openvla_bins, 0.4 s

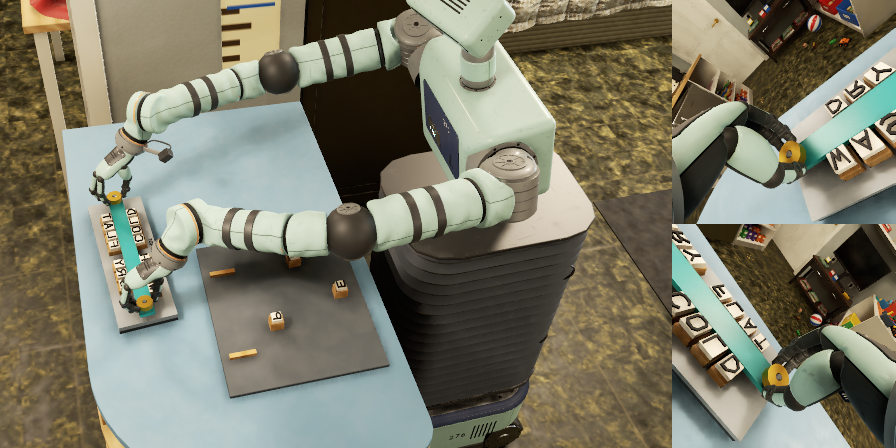R -456 -58 1747, -7 69 72, -86 32 -40, 23, tips 13 22 104, 20 57 106, 5 57 105. L -355 143 1566, -7 69 72, 87 -31 39, 22, tips 13 -21 104, 20 -55 105, 4 -56 105. Base. Camera 1308, 8 -69 -72

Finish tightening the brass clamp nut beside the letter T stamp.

134 126 131 127 131 132 25 128 130 127 128 126 127 128 126 127 128 127 130 128 130 132 23 128 128 128 128 128 128 128 128 128 128 128 128
